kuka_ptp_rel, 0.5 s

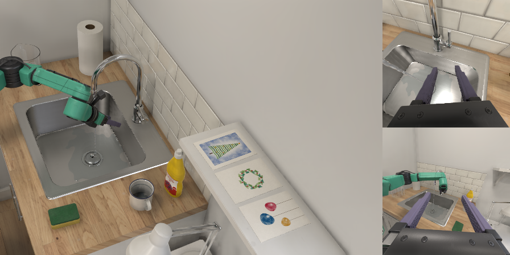R joints 25 40 0 144 -91 58 -6, 317 12 1279, 39 92 -7, 92 -38 4, 80. L joints 75 74 -69 87 -139 84 81, 515 511 1042, 31 65 -70, 93 -36 8, 44. Torso joints 804. Camera 1007 -629 2261, -12 71 -70, 95 29 13

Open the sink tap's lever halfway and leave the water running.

END
